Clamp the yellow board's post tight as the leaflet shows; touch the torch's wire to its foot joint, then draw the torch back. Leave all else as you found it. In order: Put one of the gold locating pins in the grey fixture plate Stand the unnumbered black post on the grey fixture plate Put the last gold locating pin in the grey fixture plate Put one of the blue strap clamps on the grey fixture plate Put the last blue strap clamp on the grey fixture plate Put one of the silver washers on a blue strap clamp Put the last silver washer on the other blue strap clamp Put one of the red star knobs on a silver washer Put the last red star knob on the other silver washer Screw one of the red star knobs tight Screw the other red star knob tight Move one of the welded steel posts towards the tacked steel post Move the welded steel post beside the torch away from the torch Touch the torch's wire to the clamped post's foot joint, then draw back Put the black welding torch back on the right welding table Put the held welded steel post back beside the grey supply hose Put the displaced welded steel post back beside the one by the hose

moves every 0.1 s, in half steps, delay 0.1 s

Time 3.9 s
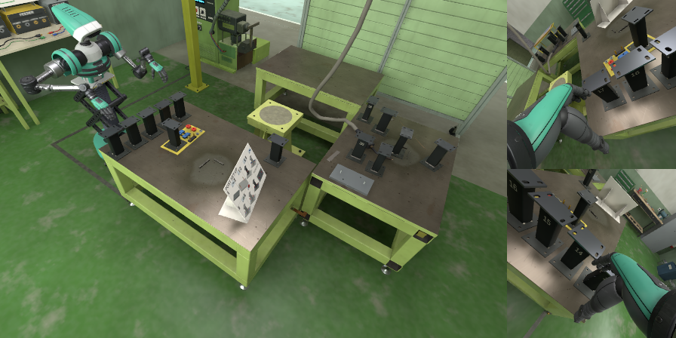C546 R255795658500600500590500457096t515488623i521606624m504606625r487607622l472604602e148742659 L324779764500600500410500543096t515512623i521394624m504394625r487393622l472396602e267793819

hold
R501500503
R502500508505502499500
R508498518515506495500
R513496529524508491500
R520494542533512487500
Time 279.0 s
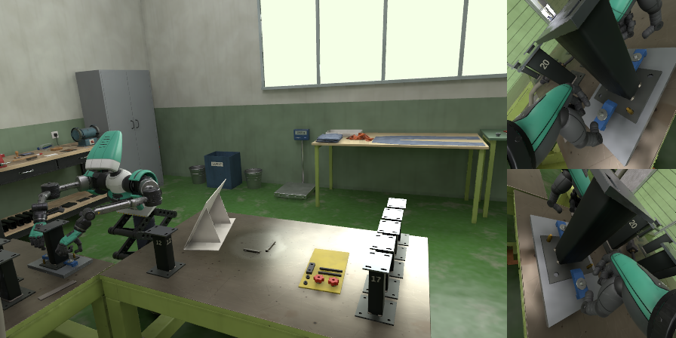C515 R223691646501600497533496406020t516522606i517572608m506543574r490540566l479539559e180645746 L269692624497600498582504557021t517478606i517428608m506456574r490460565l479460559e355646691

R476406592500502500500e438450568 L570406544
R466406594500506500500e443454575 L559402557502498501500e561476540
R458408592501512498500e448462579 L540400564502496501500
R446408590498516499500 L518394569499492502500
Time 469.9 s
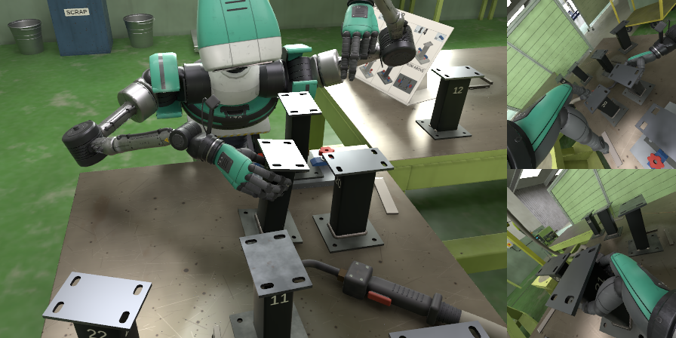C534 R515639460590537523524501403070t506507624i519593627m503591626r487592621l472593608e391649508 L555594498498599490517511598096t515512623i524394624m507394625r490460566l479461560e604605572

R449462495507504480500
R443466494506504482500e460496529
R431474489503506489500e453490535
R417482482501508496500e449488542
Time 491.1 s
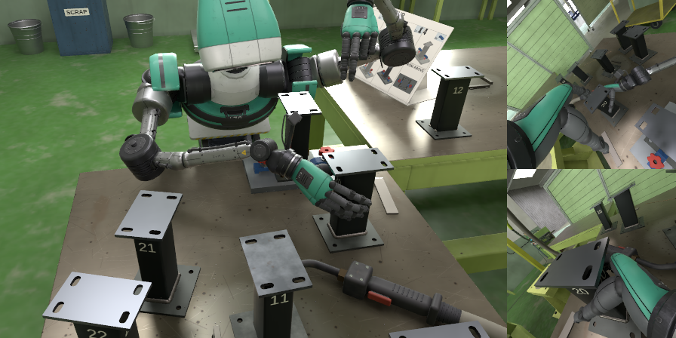C534 R558648457591538518519501402096t515488623i521606624m504606625r488607621l472605602e431653497 L555594499498599489517511598096t515512623i524394624m507394625r490460566l479461560e604605572

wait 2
R500498500
hold
Rt500504501i500497501m500499500r500498500l500499500
Rt500511502i500490502m500495500r500495500l500497502
Rr500495500
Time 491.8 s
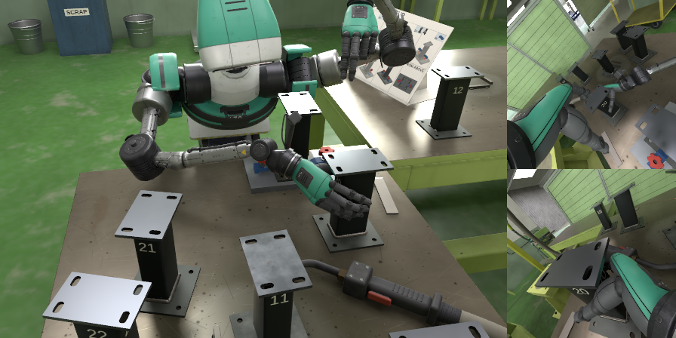C534 R558648457591538518519501402096t515488623i521605624m504606625r488607621l472604602e431653497 L555594499498599489517511598096t515512623i524394624m507394625r490460566l479461560e604605572

Rt500508501i500493501m500495500r500495500
Rt500505500i500496500m500495500r500495500l501498501
Rt500504500i500496500m500495500r500495500l501497502
Rt500504500m500495500r500495500
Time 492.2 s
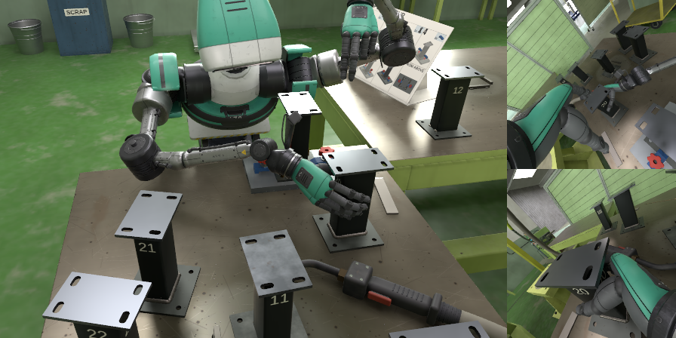C534 R558648457591538518519501402081t515500625i521594626m504599625r488599621l472601604e431653497 L555594499498599489517511598096t515512623i524394624m507394625r490460566l479461560e604605572

Rt500505500i500496500m500495500r500495500l500497502
Rt500505500i500496500m500495500r500495500l500495502
Rt500504500m500495500r500495500
Rt500504500i500496500m500495500r500495500l500498501
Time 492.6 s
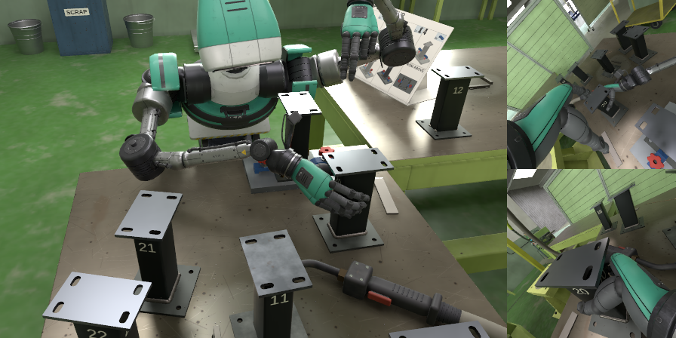C534 R558648457591538518519501402072t515505625i521590626m504593625r488593621l473596606e431653497 L555594499498599489517511598096t515512623i524394624m507394625r490460566l479461560e604605572

Rt500504500m500495500r500495500l500497502
Rt500504500i500496500m500495500r500495500l500491502
Rt500504500i500496500m500495500r500495500l500497501
Rt500504500i500496500m500495500r500495500l500495501
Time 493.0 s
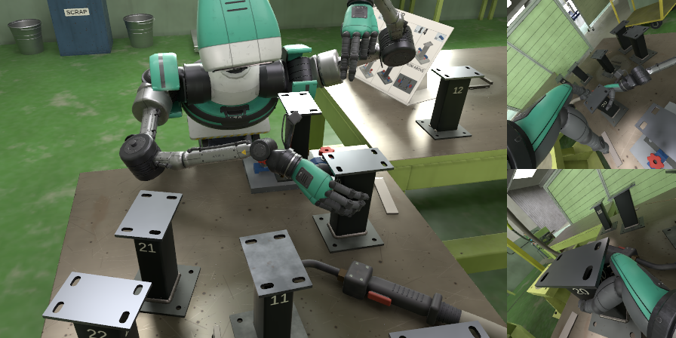C534 R558648457591538518519501402062t515510625i521586626m504587625r488587621l473590609e431653497 L555594499498599489517511598096t515512623i524394624m507394625r490460566l479461560e604605572

Ri500496500m500495500r500495500l500495500
Rt500503500i500495500m500495500r500495500
Rt500503500m500495500r500495500l500496500
Rt500504500i500495500m500495500r500495500l500496500
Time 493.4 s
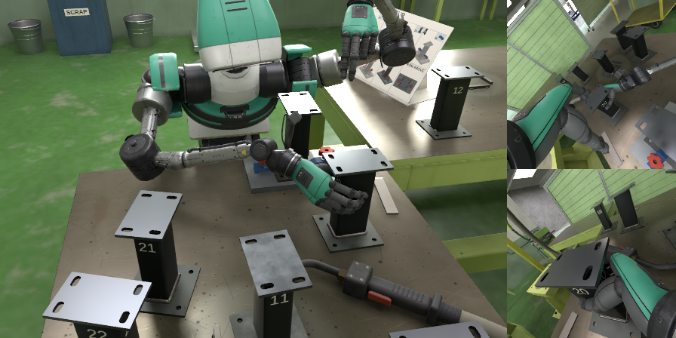C534 R558648457591538518519501402052t515513625i521580626m504580625r488580621l473582609e431653497 L555594499498599489517511598096t515512623i524394624m507394625r490460566l479461560e604605572

Rt500499500i500495500m500495500r500495500l500495500
Ri500494500m500495500r500495500
Rt500503500i500498500m500499500r499500500l500494500
Rt501520497i500492499m500497499r500499500
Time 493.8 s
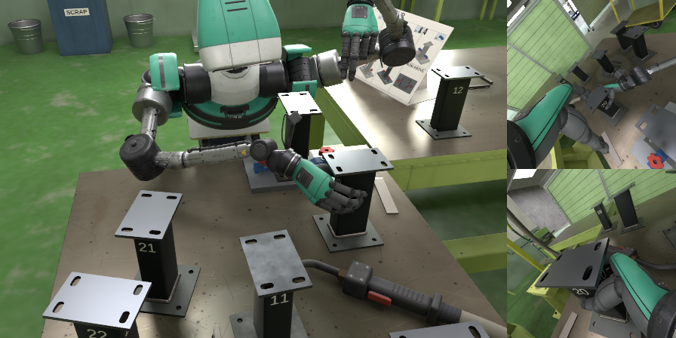C534 R558648456591538518519501402048t515513625i521575626m504576626r488576622l473577609e431653497 L555594498498599489517511598096t515512623i524394624m507394625r490460566l479461560e604605572

Rt502535492i500486497m500494498r500497499l500497500
Rt503540488i499481495m500490497r500495499
Rt503538488
Rt503540487i499478494m500488497
hold
Rr501495499
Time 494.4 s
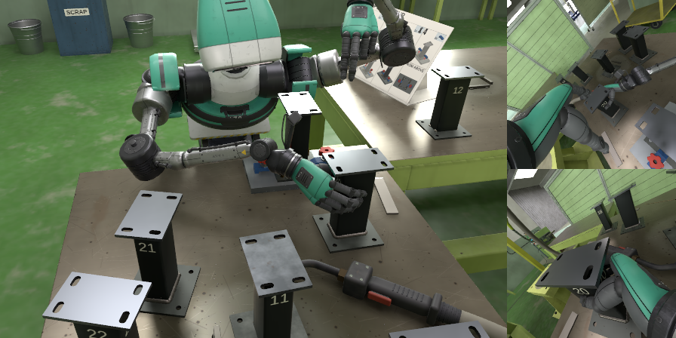C534 R558648457591538519520501402044t515517625i521575626m504576625r488576621l472576609e431653497 L555594499498599489517511598096t515512623i524394624m507394625r490460566l479461560e604605572

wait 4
R500484500
R500466500
R500448498500500494500
R498432500501500487500
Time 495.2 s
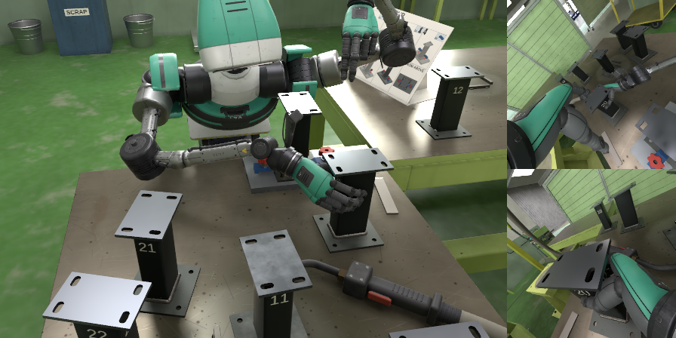C534 R558646456591538519519502402044t508517624i520575625m503576625r488576621l472576609e431652496 L555595498498599490517511598096t515512623i524394624m507394625r490460566l479461560e604606572

R497428505500500485500
R494428508500500485500e500484498
R493450506e498486499
Re498492499
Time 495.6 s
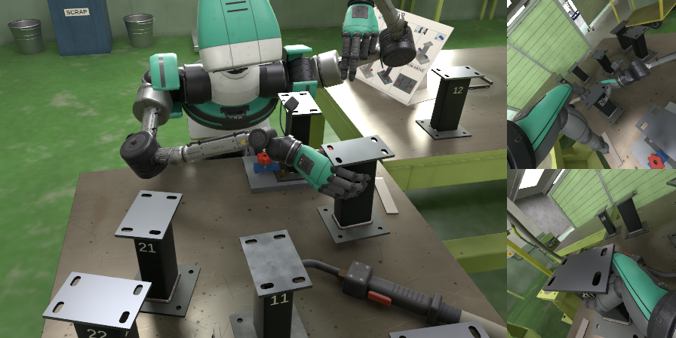C534 R558635456594530519519501402044t507517624i519575625m503576625r488576621l472576609e431650496 L555594498498599489517511598096t515512623i524394624m507394625r490460566l479461560e604605572

hold
hold
hold
hold
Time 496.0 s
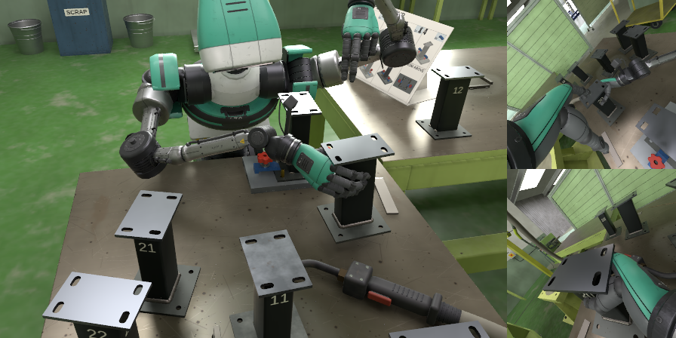C534 R558635456594530519519501402044t507517624i519575625m503576625r488576621l472576609e431650496 L555594498498599490517511598096t515512623i524394624m507394625r490460566l479461560e604605572

hold
R495484505
R496482507
R494480510
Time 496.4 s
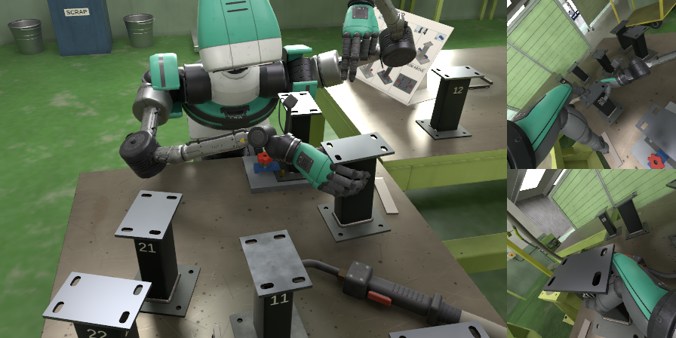C534 R558635456594530519519501402044t507517624i519575625m503576625r488576621l472576609e431650496 L555594498498599490517511598096t515512623i524394624m507394625r490460566l479461560e604605572

R496482507
hold
hold
hold
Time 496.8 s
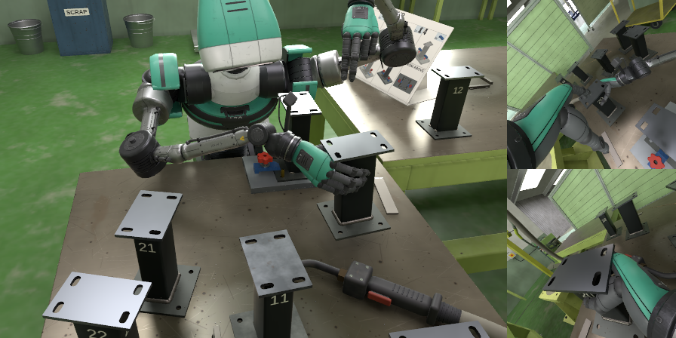C534 R558634457594530519519501402044t507517624i519575625m503576625r488576621l472576609e431650496 L555594498498599490517511598096t515512623i524394624m507394625r490460566l479461560e604605572

hold
hold
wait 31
R464486505499500502500 Lt500494501i500504501m500503500
R433486505499498504500e438494501 Lt500491501i500510501m500508500
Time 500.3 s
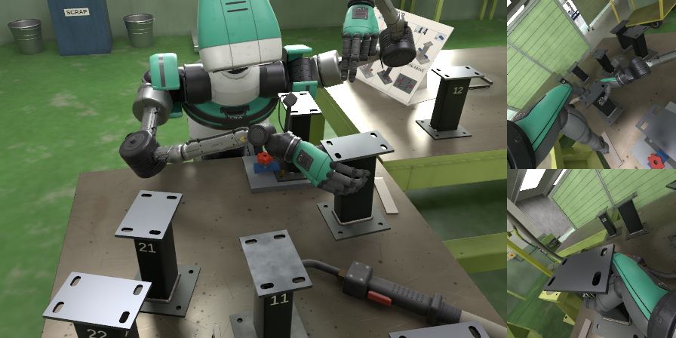C534 R558634457594530519519501402044t507517624i519575625m503576625r488576621l472576609e431650496 L555595498498599490517511598096t515512623i524394624m507394625r490460566l479461560e604605572

R408486503498498507500e417492505 Lt500492501i500512501m500513500
R402486505498498507500e414490510 L494498501t500494500i500505500m500506500
R403488506498498507500e413490516 L496518478500504498500t500495500i500504500m500506500e501516481
R404488504498498507500e415488522 L495540450497508497500t500495500i500502500m500502500e502534458
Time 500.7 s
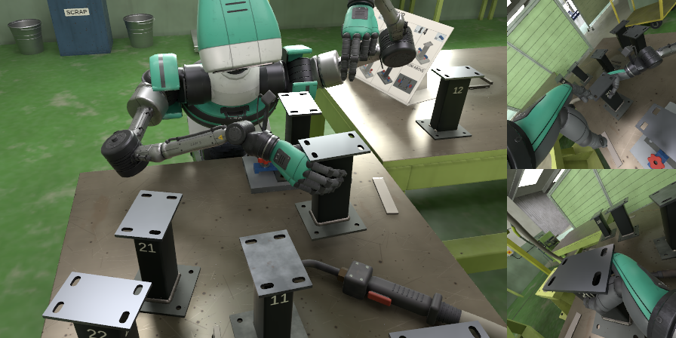C534 R540635457592534519520501402044t507517624i519575625m503576625r488576621l472576609e413649498 L555595497498599489517511598081t515502624i524406626m507404625r490460566l479461560e604606571

R407490501498496507500e420488525 L496564419497512497500t500487501i500507500m500507500r500500498l500499498e500548444
R409490499e425490528 L496576404495512495500t500499500i500501500m500501500r500500501l501500500
R416488501499496502500e431492528 L496578398495514495500i500499500r500500501
R420486502e438492531 L494574398493514496500l500500501
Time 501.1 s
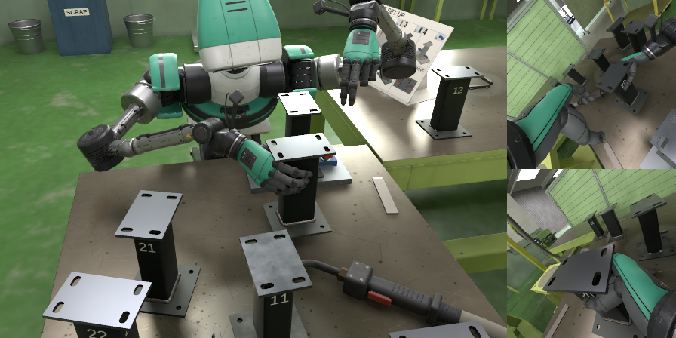C534 R525635457591537520521501402044t507517624i519575625m503576625r488576621l472576609e402649502 L554607483500599489524511596068t515493625i524411626m507409625r490460565l479461559e604613563

R424486503499496502500e444494531 L494574398493514496500
R426490502e447496534 L494574398493514496500
R426492502498496500500e449496534 L495578394493514496500
R426492502e450496538 L497580391493512496500
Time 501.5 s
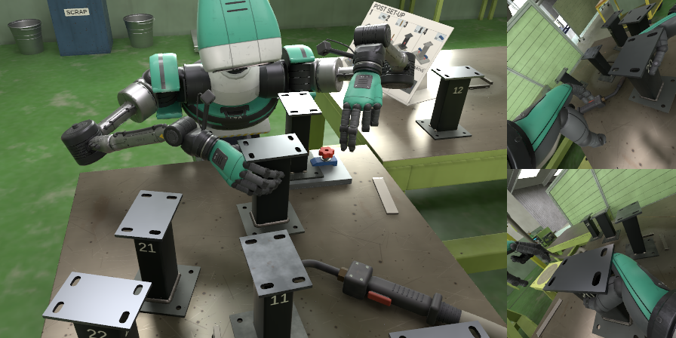C534 R510636457590538522523501403044t507517624i519575625m503576625r488576621l472576609e390648508 L554622461501599485534513593075t515498624i524408626m507407625r490460566l478461560e601618554

R426490502500496500500e454496537 L497582391493512496500
R428488502e458494538 L495578394493514496500
R429488504500496500500e460496537 L496580398493514496500
R429490504498496500500e462496539 L498580403491512496500
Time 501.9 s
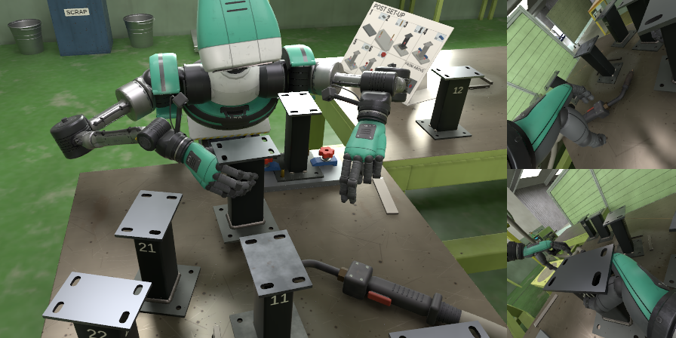C534 R496636457590537524525501403044t507517624i519575625m503576625r488576621l472576609e381648516 L553639439502598483543515589075t515498624i524408626m507407625r490460566l478461560e594623542

R426488502498496500500e464494538 L498582414
R428486502e466492538 L496578429495502497500
R435484502500498500500e472492534 L495564450
R445486502e480492526 L497546466
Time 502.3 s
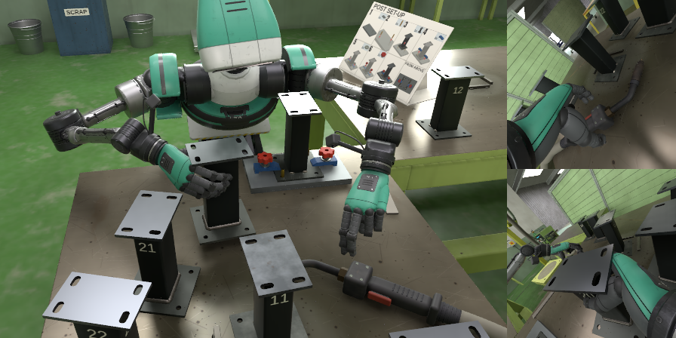C534 R481637457589537525527500404044t507517624i519575625m503576625r488576621l472576609e372647525 L552659419503598480548516586075t515498624i524408626m507407625r490460566l478461560e581632529

R468486502498498500500e489494515 L502518483
R486486503e495496505 L501504496
L500492502
hold
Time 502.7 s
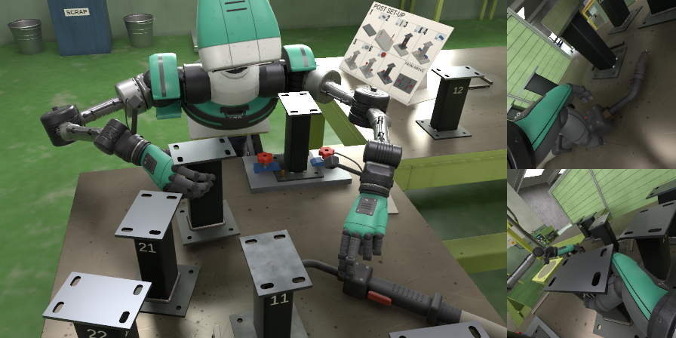C534 R475637456589537526528500404044t507517624i519575625m503576625r488576621l472576609e371646527 L552664415504598479548516586075t515498624i524408626m507407625r490460566l478461560e578633527

hold
hold
hold
L500490506
R499488502 L500488506
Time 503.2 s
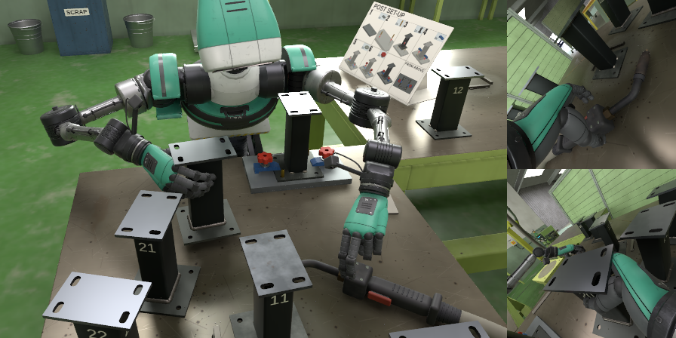C534 R475637456589537526528500404044t507517624i519575625m503576625r488576621l472576609e371646527 L552664415504598479548517586075t515498624i524408626m507407625r490460566l478461560e578633527

L500484506
hold
hold
hold
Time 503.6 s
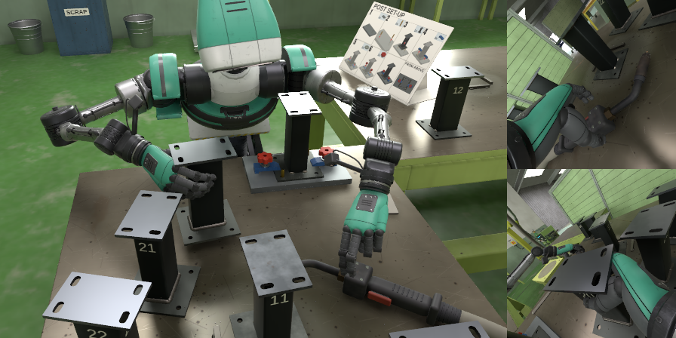C534 R475637456589537526528500404044t507517624i519575625m503576625r488576621l472576609e371646527 L552662416504598479548517586075t515498624i524408626m507407625r490460566l478461560e579632528

L502514493498502500500
L504532484498504500500
R499488502500500502500 L505542486
L504536493
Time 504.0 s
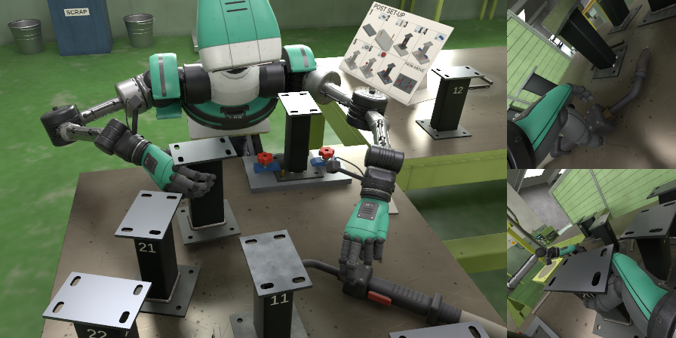C534 R475637456589537526528501404044t507517624i519575625m503576625r488576621l472576609e371646527 L553668413503598479550517585075t515498624i524408626m507407625r490460566l478461560e576635526

L504532499
R498486507 L501530504500500500500
L499518504
hold
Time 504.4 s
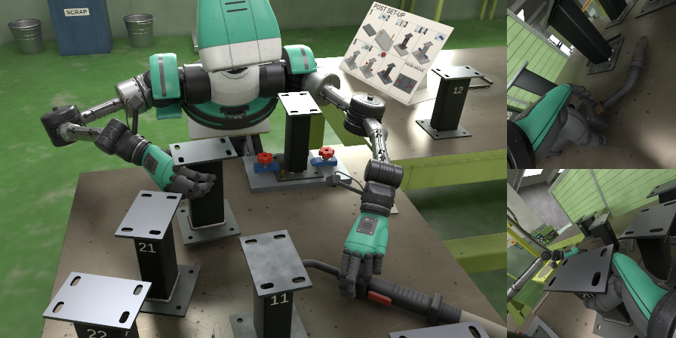C534 R476637456589537527528501404044t507517624i519575625m503576625r488576621l472576609e371646527 L553675413503598479550517585076t515499624i524408626m507407625r490460566l478461560e575638526

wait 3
L501498504
hold
hold
Lt500494500i500504499m500505500
Li500504500
L500498502t500494500i500505500m500505500
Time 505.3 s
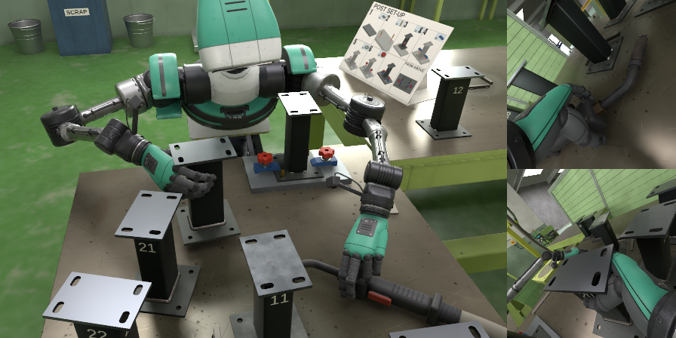C534 R475637456589537527528501404044t507517624i519575625m503576625r488576621l472576609e371646527 L553675413503598479550516585071t515497624i523410625m507410625r490460566l478461560e575638526

Lt501494500i500506500m500505500
Lt501494500m500505500
Lt500494500i500505500m500505500
Lt500494500i500505500m500505500
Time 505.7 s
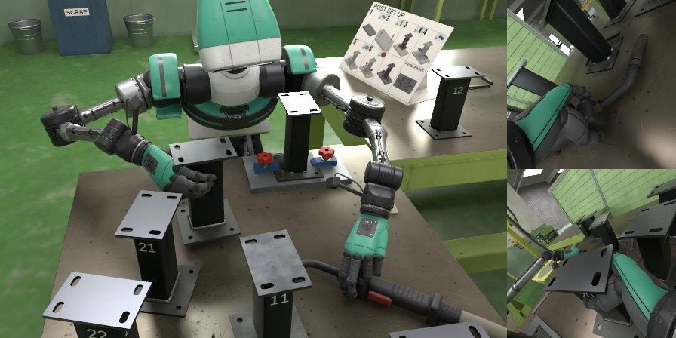C534 R475637456589537527528501404044t507517624i519575625m503576625r488576621l472576609e371646527 L553675413503598479550516585059t515491624i523417625m506416625r490460566l478461560e575638525

Li500505500m500505500
Lt501494500i500503500m500502500
Lt502479497i499509499m500509498r500500497l501500498
Lt503465493i499516498m499515496
Lt504461490i499519497m499518495r500500497l501500497
Lt504460489i499521496m499520495r500500497
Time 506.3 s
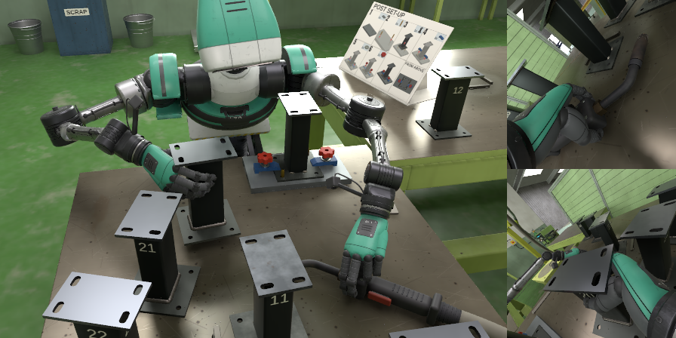C534 R475637456589537527528501404044t507517624i519575625m503576625r488576621l472576609e371646527 L553675413503598479550516585052t515487624i524419625m506419625r490460563l479461557e575638525

R497488503 Lr500500497l501500497
Li498521496r500500497
Lr500500497l500500498
Ll500500498
L500494506498502500500r500499497l500500498
L505482526500514500500
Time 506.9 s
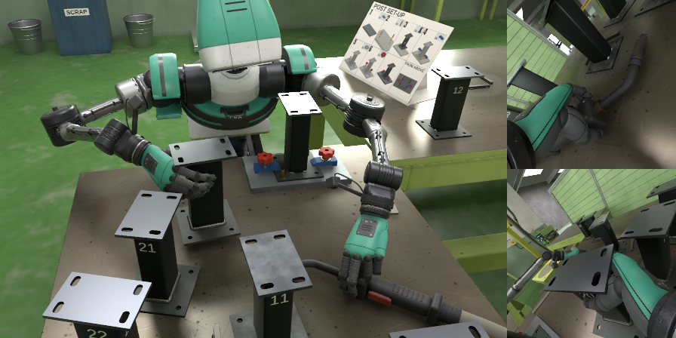C534 R475637456589537527528501404044t507517624i519575625m503576625r488576621l472576609e371646527 L553675413503598479550516585052t515487624i524419625m506419625r490460559l479461554e575638525

L511472549500528502500l500499498
L516468570500538502500
L518468576498542500500t501461489r499499499
L516466577501542498500
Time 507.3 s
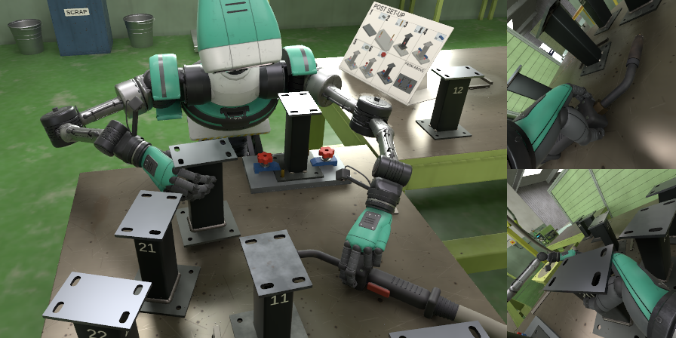C534 R476638456589537527528501404044t507517624i519575625m503576625r488576621l472576609e371646527 L555674420500598481562515577052t518487624i523419625m506420625r490459557l479460552e582639530

L512472571507540494500t497460489m500517495r499499499l500499500
L507470558515534488500e502476501
L504468548522528480500t494459488m501516495r500498499e484464486
L502460539522524474500e471456476
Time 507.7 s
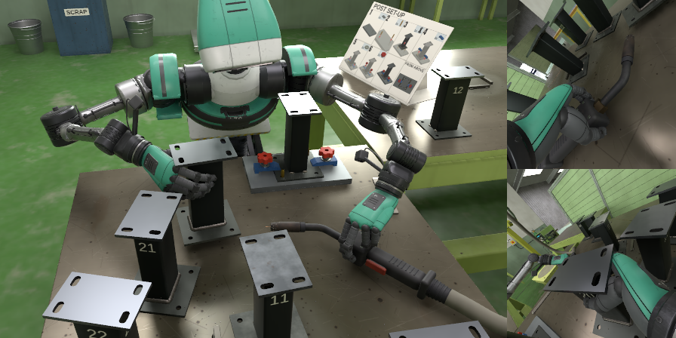C534 R476637456589537527528501404044t507517624i519575625m503576625r488576621l472576609e371646527 L559671434502599488581506558051t522488624i522419625m505422625r490458556l478459551e587637534

L499460537524522471500t491460488e464456474
L496460534523520469500e460456471
L496462532525520469500t489459488e454458475
L495464530523520467500e451460471
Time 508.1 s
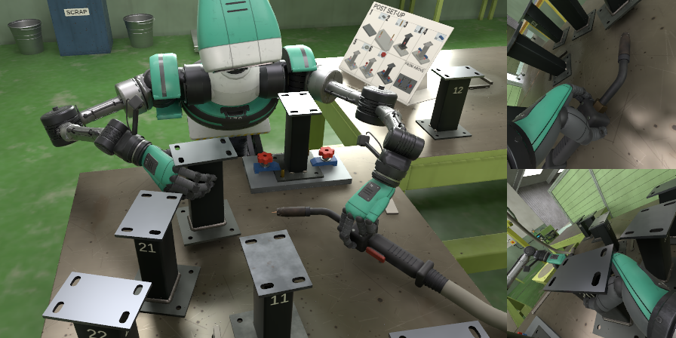C534 R476637456589537527528501404044t507517624i519575625m503576625r488576621l472576609e371646527 L561667441520598502586481548051t522487624i521419625m505422625r490457556l478459551e581630529

L497464530522518465500t487459487i501521496e450464476
L497464530522518465500e446466475
L497468530522518465500t486460487e446470477
L495470528522520465500e450474484
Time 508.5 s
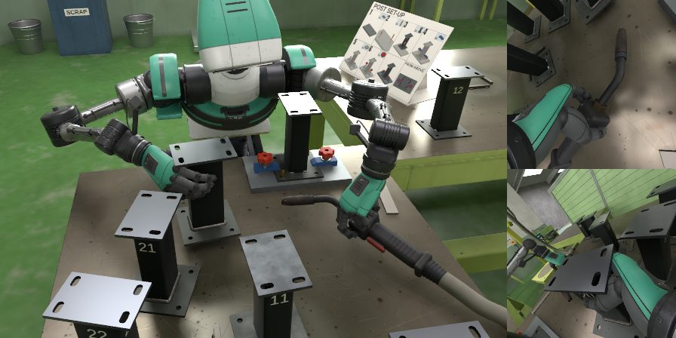C534 R476637456589537527528501404044t507517624i519575625m503576625r488576621l472576609e371646527 L562662446542590514583456535052t520487624i522418625m505422625r490457556l478459551e572624525

L495472530522520463500t487460488e455478485
L496472534522520463500e464482487
L496472534522518465500e471484491
L496476532519516468500t489462488i502524496m502518494e476488496
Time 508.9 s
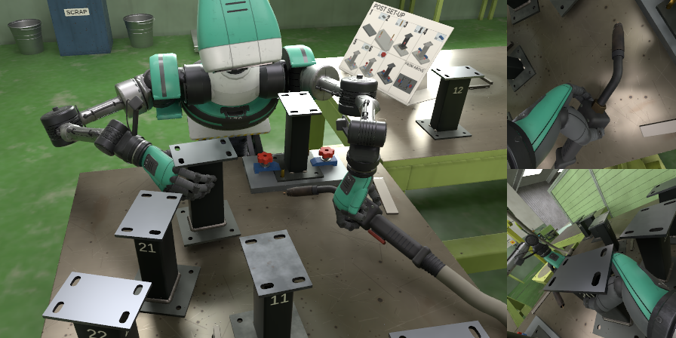C534 R476637456589537527528501404044t507517624i519575625m503576625r488576621l472576609e371646527 L564660450561577519574436522052t517486624i522417625m505420626r490457556l478459551e568622523

L494480526514514474500e483490496
L495482520510512483500e487494499
Le489498499
hold
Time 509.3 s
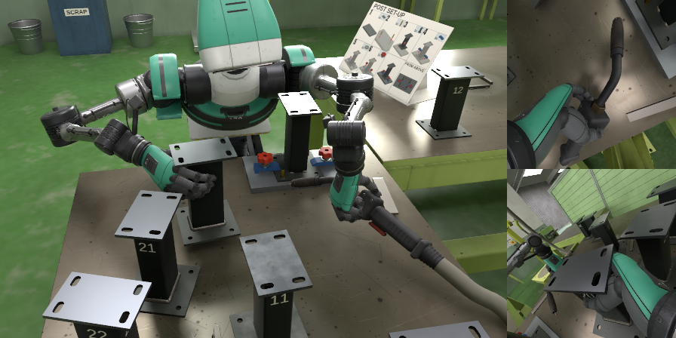C534 R475637456589537527528501404044t507517624i519575625m503576625r488576621l472576609e371646527 L564657454574564521563423511052t515486624i524418625m507420626r490457556l478459551e566620523

hold
hold
hold
hold
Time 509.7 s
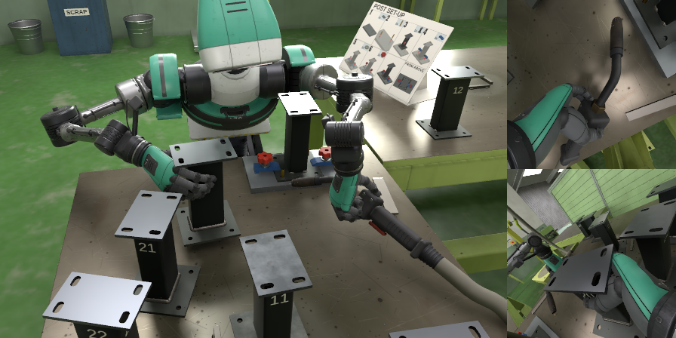C534 R476637456589537527528501404044t507517624i519575625m503576625r488576621l472576609e371646527 L564657454575563521563423511052t515486624i524418625m507420626r490457556l478459551e566620523

hold
hold
hold
hold
